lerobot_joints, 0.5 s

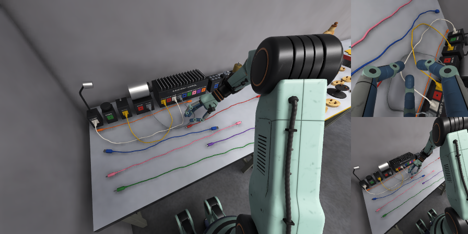R joints 28 27 98 -128 -78 100, 451 -51 88, 9 76 -64, 90 22 38, 25, tips 0 -19 147, 20 12 147, -16 10 147. Torso joints 165. Base. Camera 53 181 593, 62 -24 -75, -37 -93 0
{"j1.pos": 28.4, "j2.pos": 27.0, "j3.pos": 98.3, "j4.pos": -128.2, "j5.pos": -77.8, "j6.pos": 100.4, "grip.pos": 17, "thumb_x.pos": 0.0, "thumb_y.pos": -18.9, "thumb_z.pos": 146.7, "index_x.pos": 20.0, "index_y.pos": 11.5, "index_z.pos": 146.8, "middle_x.pos": -16.5, "middle_y.pos": 9.9, "middle_z.pos": 146.8, "t1.pos": 164.8, "forward.pos": 0.0, "left.pos": 0.0, "turn_left.pos": 0.0}

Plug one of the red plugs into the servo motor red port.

{"j1.pos": 28.6, "j2.pos": 35.5, "j3.pos": 91.0, "j4.pos": -134.3, "j5.pos": -81.1, "j6.pos": 94.0, "grip.pos": 17, "thumb_x.pos": 0.0, "thumb_y.pos": -18.2, "thumb_z.pos": 146.9, "index_x.pos": 20.2, "index_y.pos": 11.9, "index_z.pos": 146.9, "middle_x.pos": -16.5, "middle_y.pos": 9.9, "middle_z.pos": 146.8, "t1.pos": 164.8, "forward.pos": 0.0, "left.pos": 0.0, "turn_left.pos": 0.0}
